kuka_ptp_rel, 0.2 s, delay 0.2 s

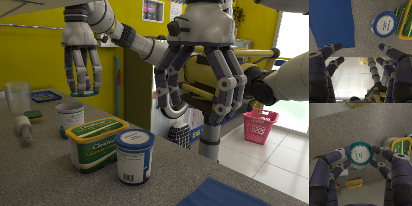R joints 112 -4 -86 50 110 -103 -44, 753 104 196, -5 7 -100, -21 97 8, 72, tips 30 -47 234, 29 50 234, -29 50 234, -29 -51 235. L joints -25 118 53 109 -58 103 -26, 521 519 227, 0 0 -100, 39 -92 0, 129, tips 30 78 235, 29 -77 235, -29 -78 235, -29 77 235. Torso joints 505. Camera 818 938 382, -39 -87 -29, -92 40 4

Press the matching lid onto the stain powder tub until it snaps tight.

R: PTP_REL {A1 -0.64, A2 -1.50, A3 -0.29, A4 -3.82, A5 -0.77, A6 0.33, A7 -2.36}
R: GRIP(56.9)
L: PTP_REL {A1 0.04, A2 0.05, A3 0.03, A4 0.05, A5 0.04, A6 0.01, A7 0.09}
L: GRIP(130.0)
